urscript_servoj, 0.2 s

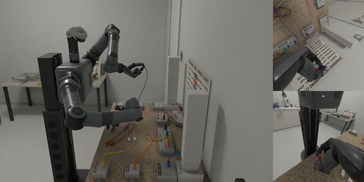R joints 25 70 -40 107 -75 102 107, 305 -238 145, -37 -31 -88, -52 85 -8, 11, tips 17 27 123, 25 66 125, 6 44 75, -13 40 66. L joints 138 40 -100 119 -115 95 111, 494 24 472, 91 18 37, -33 -23 92, 4, tips 17 -31 124, 24 -58 125, 6 -45 64, -14 -43 56. Torso joints 647. Base. Camera 497 -1399 808, -3 94 -34, 100 3 0
servoj([0.4433, 1.2215, -0.6977, 1.8636, -1.3021, 1.7886, 1.8679]) # right
rq_move(225) # right
set_thumb([0.017, 0.027, 0.123]) # right
set_index([0.025, 0.066, 0.125]) # right
set_middle([0.006, 0.044, 0.075]) # right
set_ring([-0.013, 0.040, 0.066]) # right
servoj([2.4123, 0.7025, -1.7443, 2.0712, -2.0149, 1.6623, 1.9454]) # left
rq_move(245) # left
set_thumb([0.017, -0.031, 0.124]) # left
set_index([0.024, -0.058, 0.125]) # left
set_middle([0.006, -0.045, 0.064]) # left
set_ring([-0.014, -0.043, 0.056]) # left
set_torso([0.647])
set_base([0.000, 0.000, 0.0000])

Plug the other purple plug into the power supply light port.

servoj([0.3788, 1.2656, -0.6205, 1.9157, -1.2732, 1.6914, 1.8004]) # right
set_ring([-0.013, 0.041, 0.066]) # right
servoj([2.4299, 0.7366, -1.7312, 2.0759, -2.0000, 1.6610, 1.9109]) # left
rq_move(255) # left
set_thumb([0.020, -0.041, 0.121]) # left
set_index([0.023, -0.048, 0.121]) # left
set_ring([-0.013, -0.043, 0.056]) # left
set_base([0.000, 0.000, -0.0004])
